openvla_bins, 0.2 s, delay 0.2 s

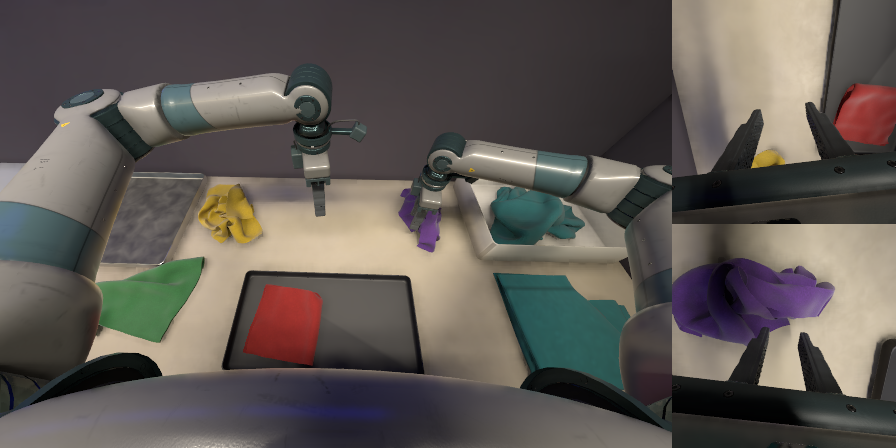R 246 -15 748, 0 55 84, -23 81 -53, 41. L -43 -59 596, 0 56 83, 14 82 -56, 60. Base. Camera 676, 0 -56 -83

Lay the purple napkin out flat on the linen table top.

128 136 140 128 128 128 82 128 128 128 128 128 128 120 128 128 128
